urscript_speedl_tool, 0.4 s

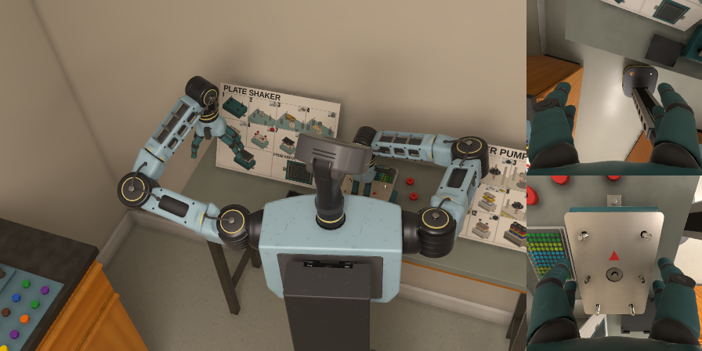R 129 1551 1272, 0 100 0, -38 0 -93, 112, tips 19 -66 131, 19 66 131, -19 66 131, -19 -66 132. L -293 1294 1254, 0 100 0, 99 0 -12, 112, tips 19 66 131, 19 -66 131, -19 -66 131, -19 66 131. Base. Camera 1638, -9 75 66, 99 12 0

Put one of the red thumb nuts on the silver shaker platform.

speedl(in_tool([0.018, -0.022, -0.092, 0.00, 0.00, -0.49]), a=5) # right
rq_move(1) # right
set_thumb([0.000, 0.000, 0.000]) # right
set_index([0.000, 0.000, 0.000]) # right
set_middle([0.000, 0.000, 0.000]) # right
set_ring([0.000, 0.000, 0.000]) # right
speedl(in_tool([0.000, 0.000, 0.000, 0.00, 0.00, 0.00]), a=5) # left
rq_move(0) # left
set_thumb([0.000, 0.000, 0.000]) # left
set_index([0.000, 0.000, 0.000]) # left
set_middle([0.000, 0.000, 0.000]) # left
set_ring([0.000, 0.000, 0.000]) # left
set_base([0.000, 0.000, 0.000])
